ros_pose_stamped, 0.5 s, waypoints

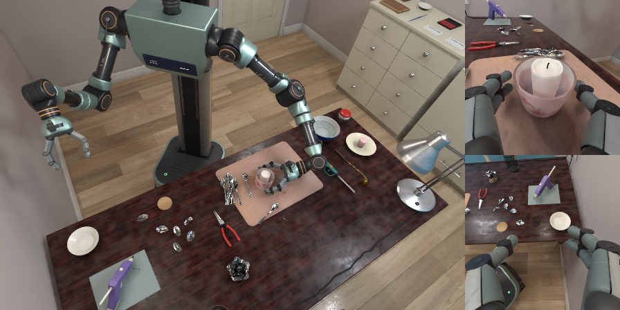R 619 -161 1022, 49 50 -71, 71 -70 0, 80, tips 0 -49 146, 12 48 147, -12 48 147. L 353 494 789, 39 -85 -35, -91 -42 1, 98, tips 0 59 146, 12 -56 147, -12 -57 147. Camera 1046 450 1830, -60 -10 -80, -25 97 7
right_pose: {position: {x: 0.6194, y: -0.1612, z: 1.0221}, orientation: {x: -0.854, y: -0.356, z: -0.350, w: 0.148}}
right_gripper: {position: 0.0796}
right_thumb: {thumb_x: 0.0000, thumb_y: -0.0489, thumb_z: 0.1455}
right_index: {index_x: 0.0115, index_y: 0.0477, index_z: 0.1465}
right_middle: {middle_x: -0.0115, middle_y: 0.0480, middle_z: 0.1466}
left_pose: {position: {x: 0.3532, y: 0.4938, z: 0.7894}, orientation: {x: 0.696, y: -0.439, z: 0.477, w: 0.309}}
left_gripper: {position: 0.0983}
left_thumb: {thumb_x: 0.0000, thumb_y: 0.0589, thumb_z: 0.1457}
left_index: {index_x: 0.0115, index_y: -0.0562, index_z: 0.1469}
left_middle: {middle_x: -0.0115, middle_y: -0.0568, middle_z: 0.1469}

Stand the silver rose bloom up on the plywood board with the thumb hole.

right_pose: {position: {x: 0.6194, y: -0.1611, z: 1.0221}, orientation: {x: -0.854, y: -0.355, z: -0.350, w: 0.149}}
right_gripper: {position: 0.0805}
right_thumb: {thumb_x: 0.0000, thumb_y: -0.0497, thumb_z: 0.1455}
right_index: {index_x: 0.0115, index_y: 0.0477, index_z: 0.1470}
right_middle: {middle_x: -0.0115, middle_y: 0.0482, middle_z: 0.1465}
left_pose: {position: {x: 0.3455, y: 0.5104, z: 0.7987}, orientation: {x: 0.696, y: -0.439, z: 0.477, w: 0.309}}
left_gripper: {position: 0.1006}
left_thumb: {thumb_x: 0.0000, thumb_y: 0.0593, thumb_z: 0.1457}
left_index: {index_x: 0.0115, index_y: -0.0578, index_z: 0.1467}
left_middle: {middle_x: -0.0115, middle_y: -0.0586, middle_z: 0.1467}
